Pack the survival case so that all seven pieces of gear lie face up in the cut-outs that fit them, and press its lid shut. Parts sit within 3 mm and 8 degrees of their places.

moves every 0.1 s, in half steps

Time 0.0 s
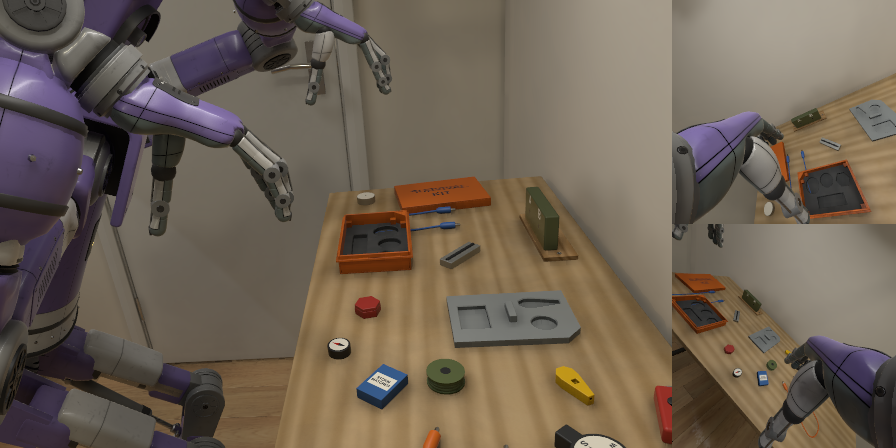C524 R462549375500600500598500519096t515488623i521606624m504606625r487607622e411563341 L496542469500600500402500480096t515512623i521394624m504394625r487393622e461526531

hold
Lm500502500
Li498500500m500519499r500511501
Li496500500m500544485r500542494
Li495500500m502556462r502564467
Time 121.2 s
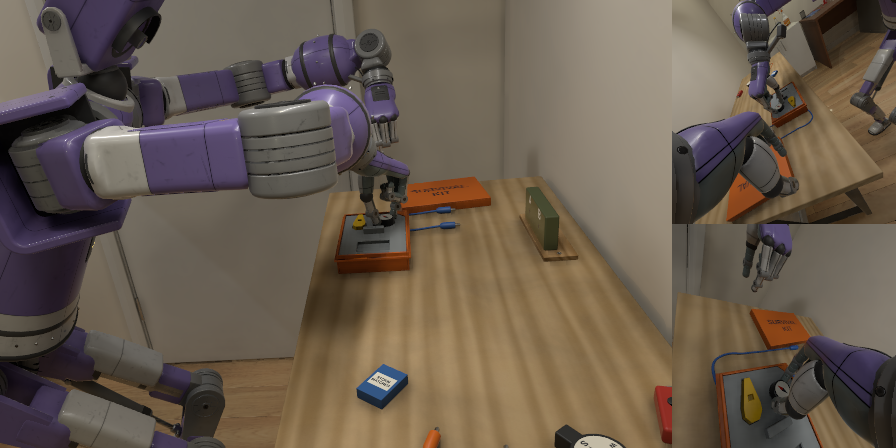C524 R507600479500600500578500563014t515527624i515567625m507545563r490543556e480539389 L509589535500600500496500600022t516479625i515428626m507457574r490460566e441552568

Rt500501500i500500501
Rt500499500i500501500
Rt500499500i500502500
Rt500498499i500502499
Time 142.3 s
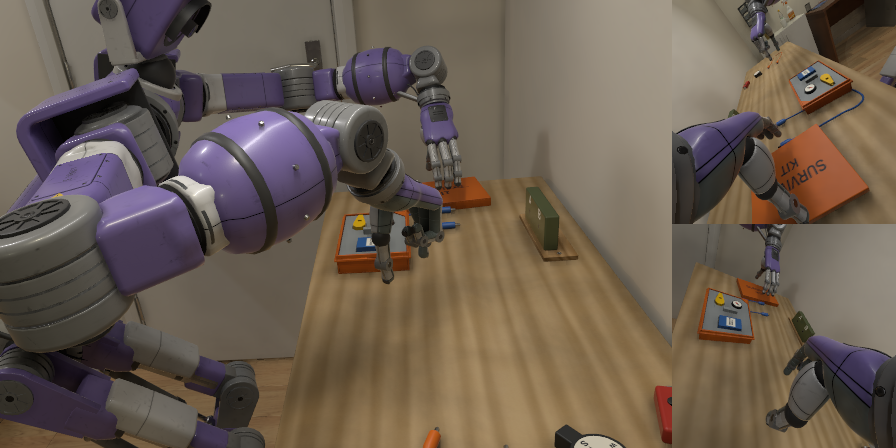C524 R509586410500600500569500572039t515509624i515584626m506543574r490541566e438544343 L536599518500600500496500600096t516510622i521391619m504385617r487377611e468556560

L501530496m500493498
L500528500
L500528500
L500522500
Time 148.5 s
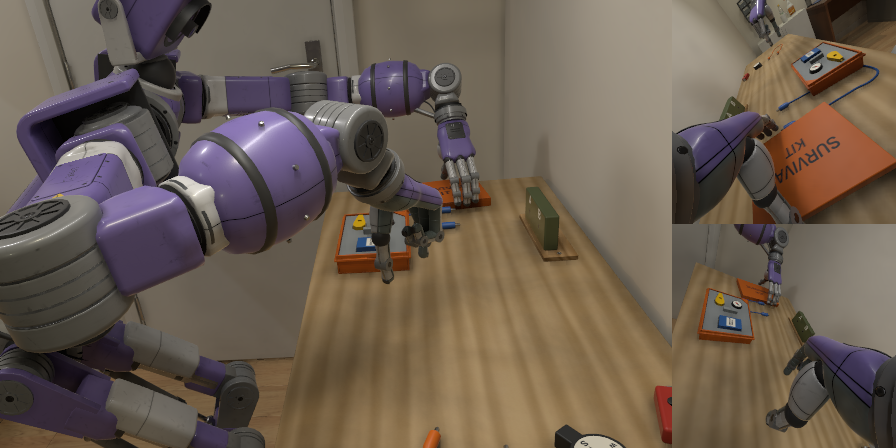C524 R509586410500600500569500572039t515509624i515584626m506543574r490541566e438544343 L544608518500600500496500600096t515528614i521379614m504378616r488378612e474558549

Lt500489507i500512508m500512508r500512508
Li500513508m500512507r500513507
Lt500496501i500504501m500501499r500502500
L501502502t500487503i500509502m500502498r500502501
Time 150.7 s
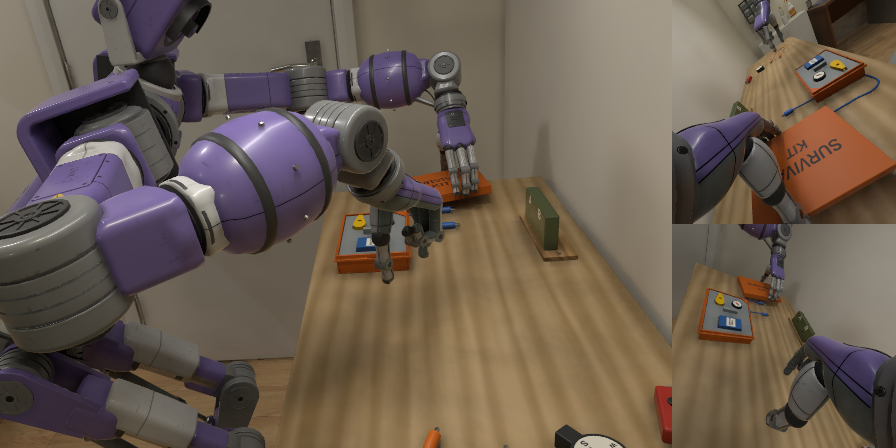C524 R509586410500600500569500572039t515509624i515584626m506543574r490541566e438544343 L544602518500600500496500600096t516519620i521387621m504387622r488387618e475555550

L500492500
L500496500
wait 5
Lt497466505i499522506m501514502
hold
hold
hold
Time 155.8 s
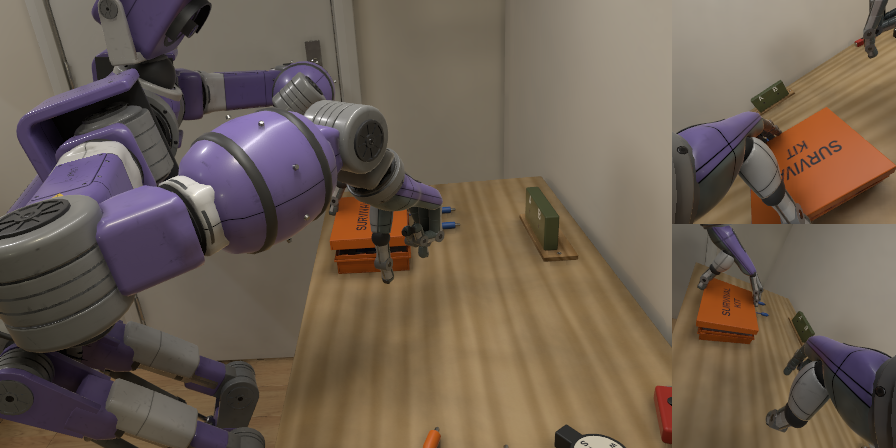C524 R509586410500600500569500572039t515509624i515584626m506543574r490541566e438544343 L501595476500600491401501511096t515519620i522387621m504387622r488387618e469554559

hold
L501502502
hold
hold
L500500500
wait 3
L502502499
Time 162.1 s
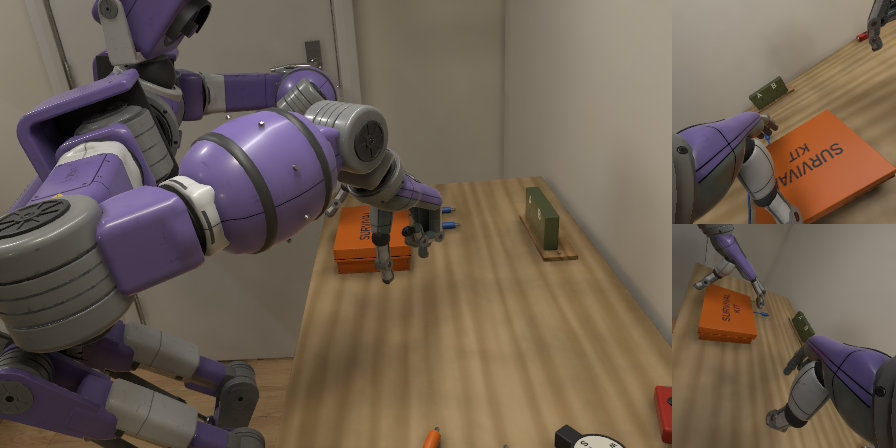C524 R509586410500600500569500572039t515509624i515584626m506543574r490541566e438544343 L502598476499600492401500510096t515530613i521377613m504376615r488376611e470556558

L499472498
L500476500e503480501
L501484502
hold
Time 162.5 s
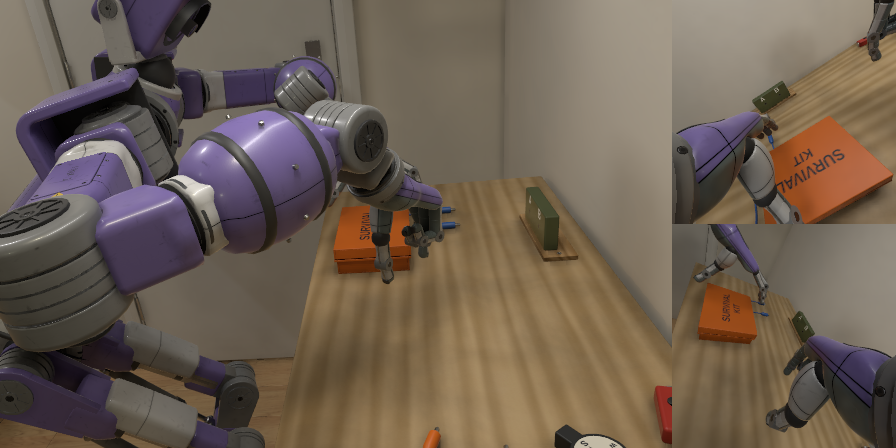C524 R509586410500600500569500572039t515509624i515584626m506543574r490541566e438544343 L502593476499600492401500510096t515530613i521377613m504376615r488376611e470552558

L500498500
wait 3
Lt500496503i500505504m500506504r500505504
L499500498
L501500496502502499500i500505504m500506504r500506504
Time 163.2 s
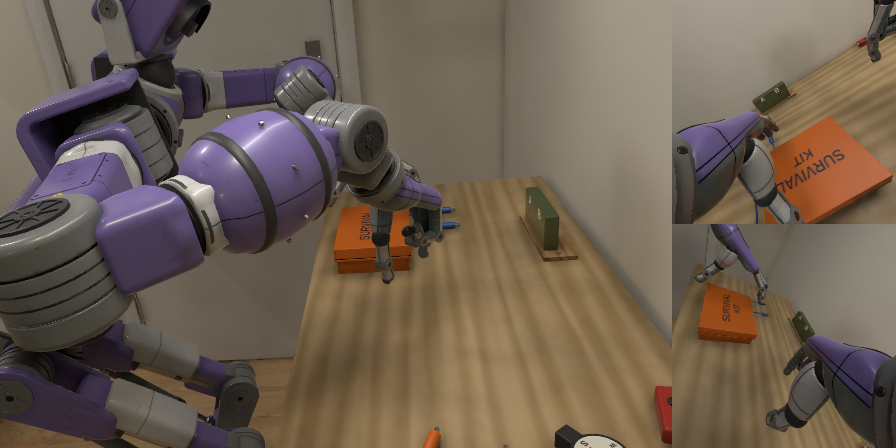C524 R509586410500600500569500572039t515509624i515584626m506543574r490541566e438544343 L502592476499600492401500510096t515527615i521380616m504381617r488380614e470552558

L500500492t500498501i500506504m500505503r500506504
L499500490504502499500t500498501i500506504m500505503r500506504
L499502490504502499500t500498501i500506504m500505503r500505503
L499502490504502499500t500496502i500506504m500504503r500506503
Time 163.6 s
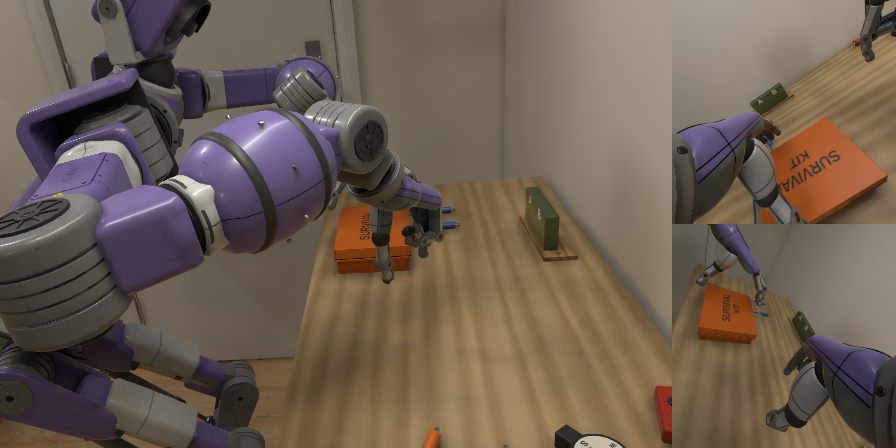C524 R509586410500600500569500572039t515509624i515584626m506543574r490541566e438544343 L502593474500600495401500512096t515524616i521387620m504387621r488386618e472552556

L499500490504502501500t500496503i500507504m500504503r500506503
L499500490504502501500t500496503i500508504m500505503
L499500490504502499500t500496502i500508502m500506502r500504502
L496500489t500494503m500506502r500504501
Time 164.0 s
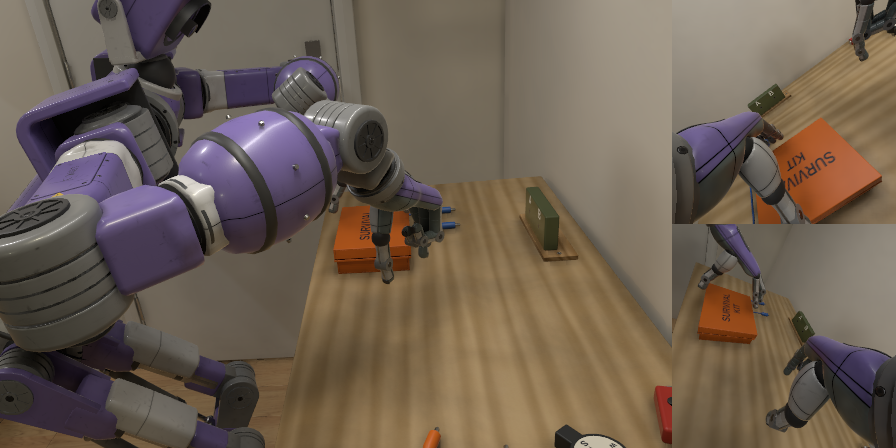C524 R509586410500600500569500572039t515509624i515584626m506543574r490541566e438544343 L502593472499600497401500513096t515520619i521395624m504391624r488392621e474551553

L499502490502502499500t500493503i500504500m500505500r500504501
L500502492504502499500i500500499m500505500r500506500
L500502492504502499500t500495502m500505500
L500504494t500496501m500506500r499505500
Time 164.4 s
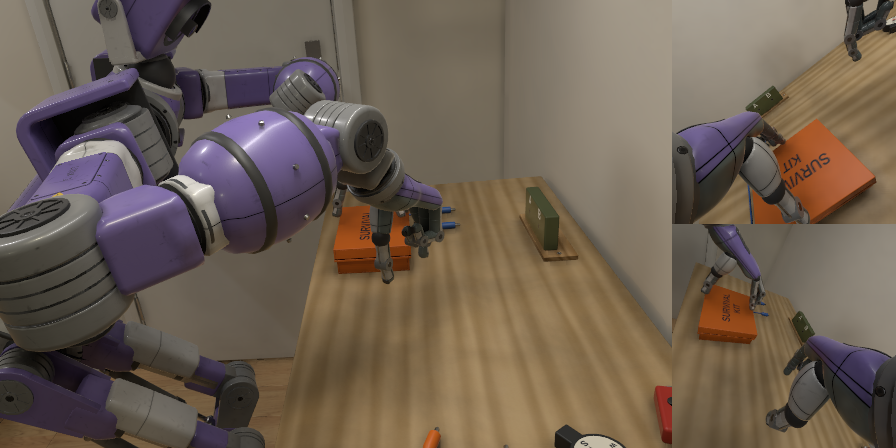C524 R509586410500600500569500572039t515509624i515584626m506543574r490541566e438544343 L501593470500600500401500515096t515512623i521405627m504399625r488399622e475551550

Lt500497501m500506500r499505500
L500504500t500492501m500505500r500505500
L500504500t500491501i500491498m500506500r500505500
L500504500m500505501r500505500
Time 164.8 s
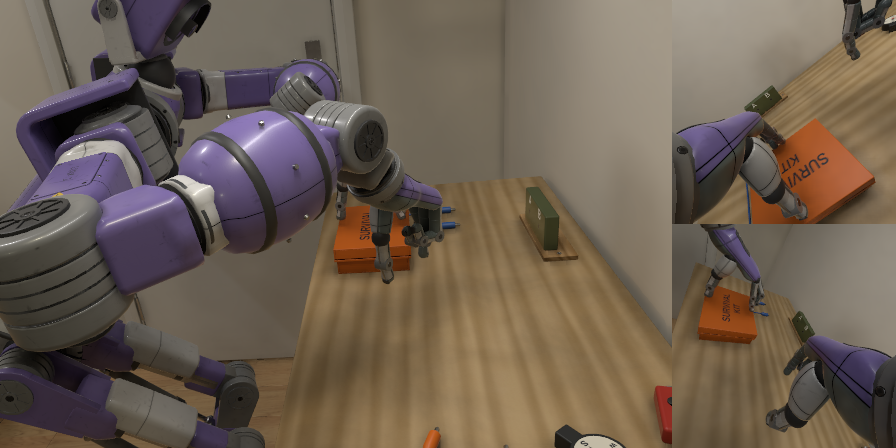C524 R509586410500600500569500572039t515509624i515584626m506543574r490541566e438544343 L501594470500600500401500515085t515505624i521404627m504406625r488405621e475551550

Lt500494500m500505500r500505500
Lt500494500m500505500r500505500
Lt500495500m500505500r500505500
Lt500494500m500505500r500505500
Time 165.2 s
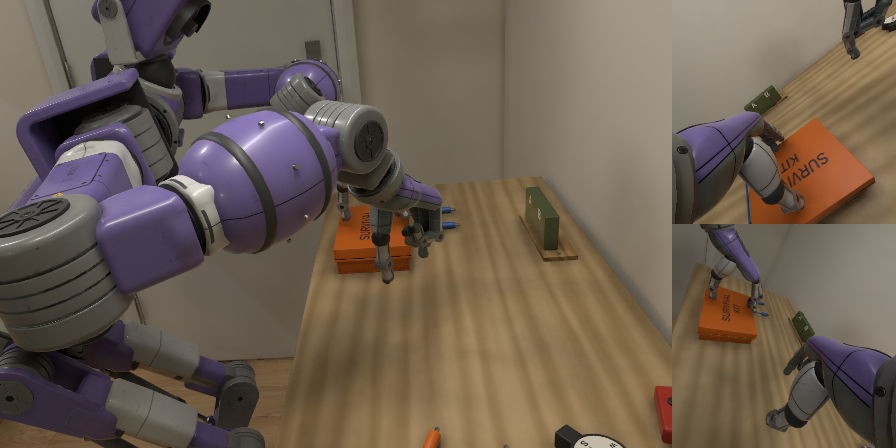C524 R509586410500600500569500572039t515509624i515584626m506543574r490541566e438544343 L501594470500600500401500515077t515497624i521398625m504412625r487411621e475552550

Lt500495500m500505500r500505500
Lt500495500m500505500r500505500
Lt500495500m500505500r500505500
Lt500495500m500505500r500505500
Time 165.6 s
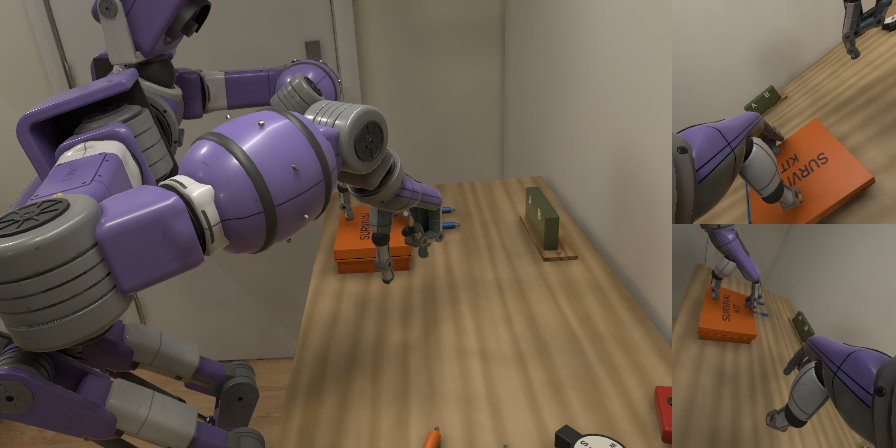C524 R509586410500600500569500572039t515509624i515584626m506543574r490541566e438544343 L501594470500600500401500515069t515491624i521398625m504418625r487417621e475552550

Lt500496500m500505500r500505500
Lt500496500m500505500r500505500
Lt500496500m500505500r500505500
Lm500505500r500505500
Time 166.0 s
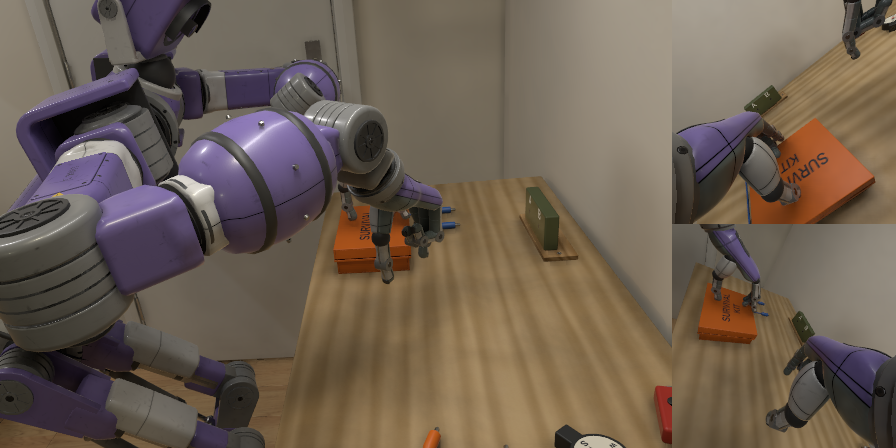C524 R509586410500600500569500572039t515509624i515584626m506543574r490541566e438544343 L501594470500600500401500515061t515486624i521398625m504424625r488423622e475552550

Lt500497500m500505500r500505500
Lt500497500m500505500r500505500
Lt500497500m500505500r500505500
Lt500497500m500505500r500505500
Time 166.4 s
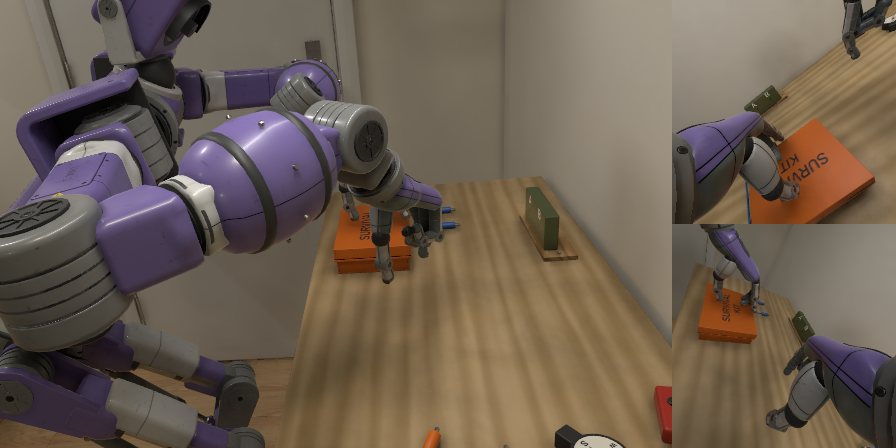C524 R509586410500600500569500572039t515509624i515584626m506543574r490541566e438544343 L501594470500600500401500515055t515483624i521398625m504430625r488428622e475552550

Lt500497500m500505500r500505500
Lt500497500m500505500r500505500
Lt500497500m500505500r500505500
Lt500497500m500505500r500505500
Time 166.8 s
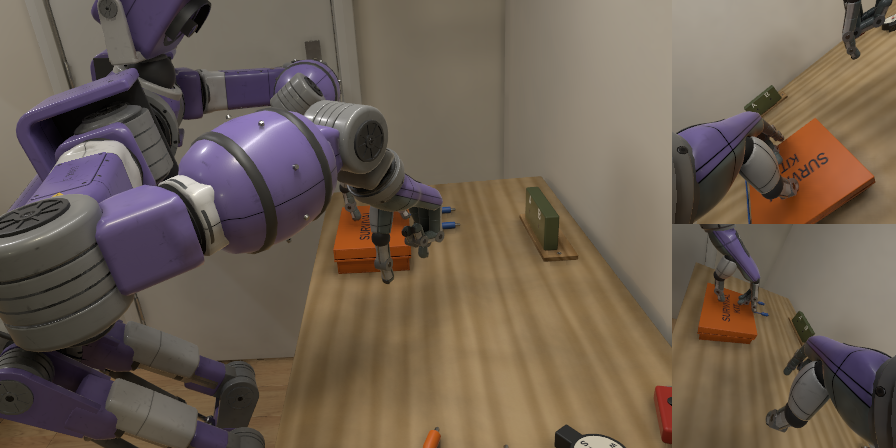C524 R509586410500600500569500572039t515509624i515584626m506543574r490541566e438544343 L501594470500600500401500515048t515480624i521398625m504436625r488435622e475552550

Lt500497500m500505500r500505500
Lt500497500m500505500r500505500
Lt500497500m500505500r500505500
Lt500497500m500505500r500505500
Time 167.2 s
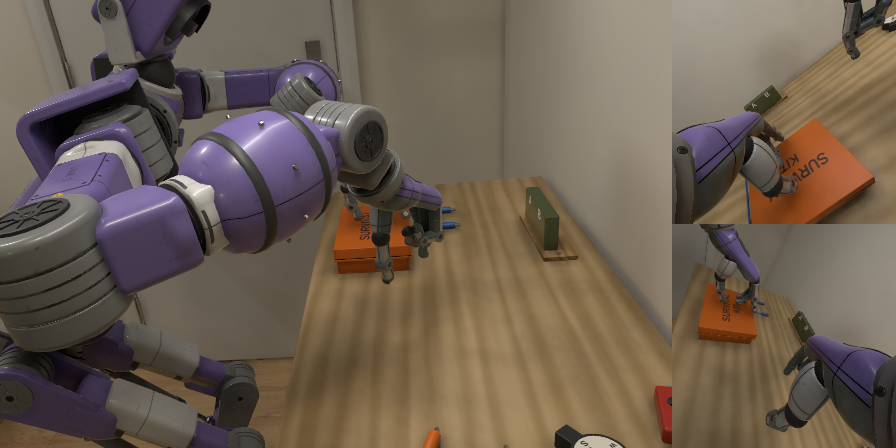C524 R509586410500600500569500572039t515509624i515584626m506543574r490541566e438544343 L501594470500600500401500515042t515476624i521398625m504442626r488441622e475552550

Lt500496500m500505500r500505500
Lt500496500m500505500r500505500
Lt500496500m500504500r500505500
Lt500496500
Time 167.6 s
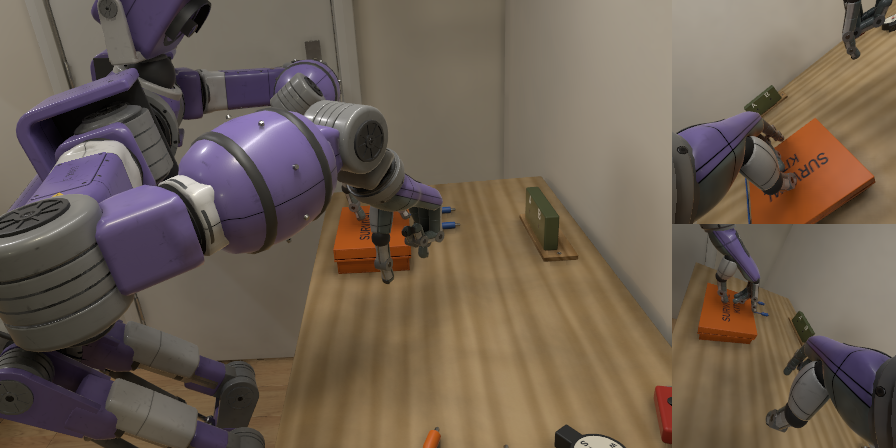C524 R509586410500600500569500572039t515509624i515584626m506543574r490541566e438544343 L501594470500600500401500515035t515473624i521398625m504448626r488447622e475552550

Lt500496500
Lt500496500
Lt500496500
Lt499496500
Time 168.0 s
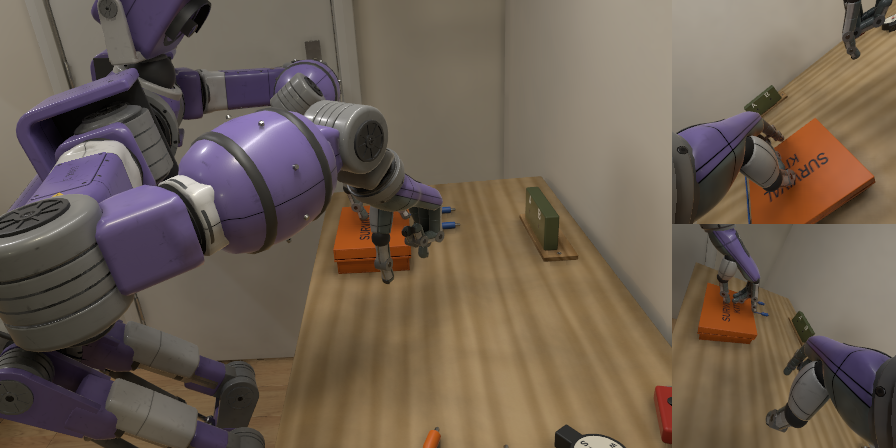C524 R509586410500600500569500572039t515509624i515584626m506543574r490541566e438544343 L501594470500600500401500515029t516468624i521398625m504449626r488449622e475552550

Lt499496500
Lt500496500
Lt500496500
Lt500496500
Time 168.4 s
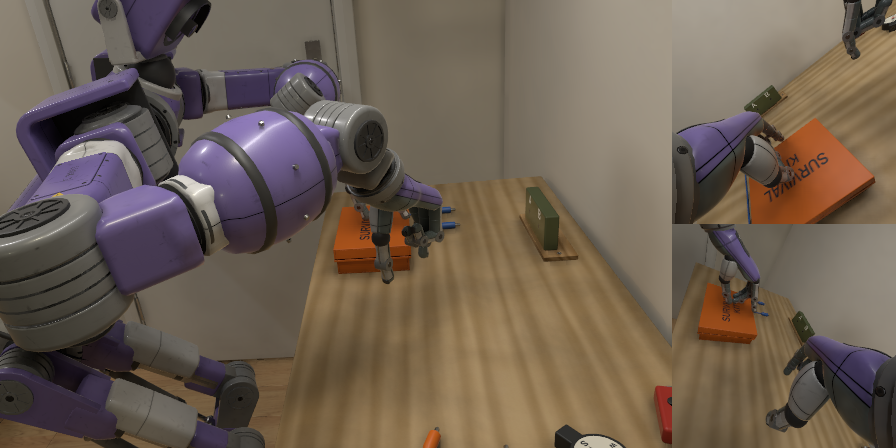C524 R509586410500600500569500572039t515509624i515584626m506543574r490541566e438544343 L501594470500600500401500515025t515463624i521398625m504449626r488449622e475552550

Lt500496500
Lt500496500
Lr500497500
Lt501491496i500505501m500503498r500480500
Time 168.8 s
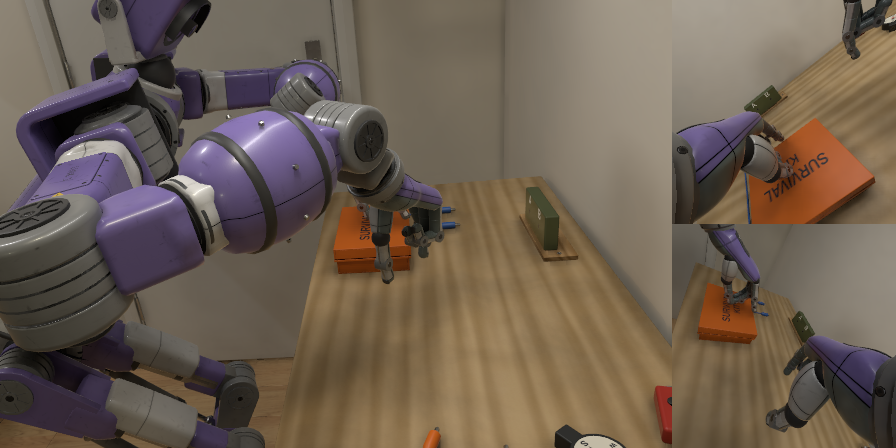C524 R509586410500600500569500572039t515509624i515584626m506543574r490541566e438544343 L501594470500600500401500515020t515459625i521398625m504449626r488449622e475552550

Lt500498500i500501500m499500500r500491501
Li500502500r500505500
Lr500506499
Lr500507499
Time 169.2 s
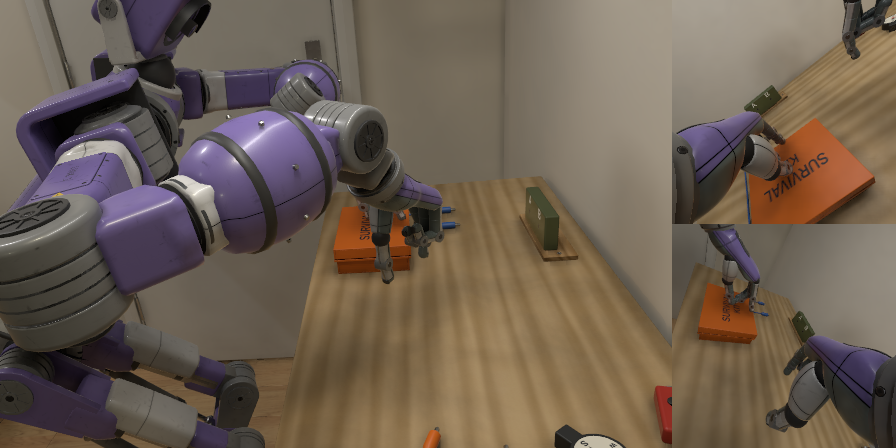C524 R509586410500600500569500572039t515509624i515584626m506543574r490541566e438544343 L501594470500600500401500515015t515457624i520405627m504449626r487445622e475552550

Li501496498r500504499
hold
Lt500496498i500494499m501502499r500493501
Lt502480491i500504501m501507497r500481500
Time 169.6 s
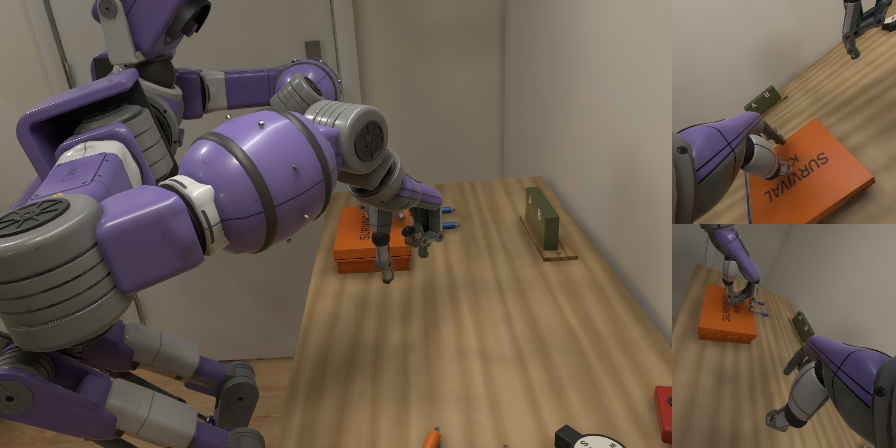C524 R509586410500600500569500572039t515509624i515584626m506543574r490541566e438544343 L501594470500600500401500515015t515457625i521405627m503449626r487448621e475552550

Lt504468481i499515502m501511494
Lt504467478i499521502m501512493
Lt503480486i499516501m501507495
Lt496528515i501486497m500491505r500505500
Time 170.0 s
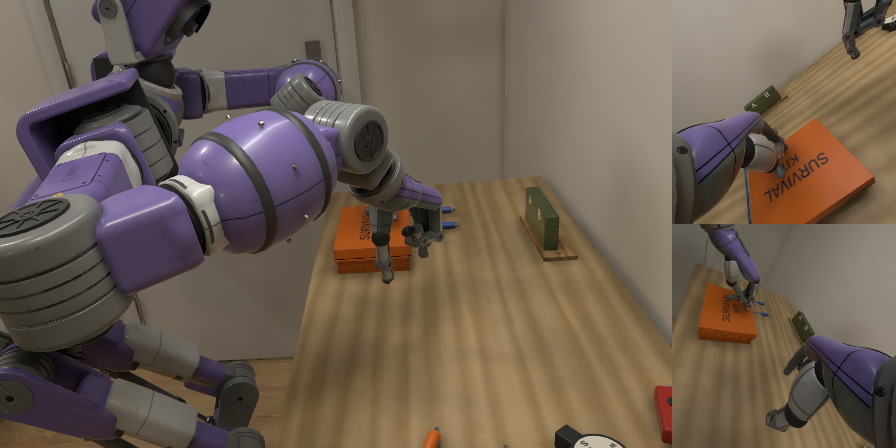C524 R509586410500600500569500572039t515509624i515584626m506543574r490541566e438544343 L501594470500600500401500515000t519427608i520418629m505461619r487429621e475552550

Li501486497m499489506r500505500
Lr500505500
Li500497498r500505500
Li500502499r500505500
